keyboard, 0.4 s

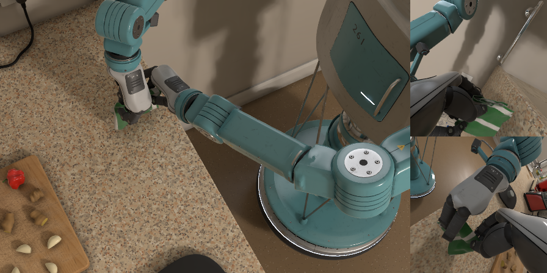R -114 1082 600, -35 92 19, 47 35 -81, 1, tips 16 40 123, 21 56 124, 4 56 125. L -66 1104 636, -48 86 16, 46 40 -79, 1, tips 15 -39 123, 21 -54 125, 4 -57 124. Camera 2094, 4 90 44, 100 -4 0

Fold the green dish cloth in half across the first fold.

R> d13 f10 s22 i1 j1 x1 L> d13 f10 s22 i2 j1 x1
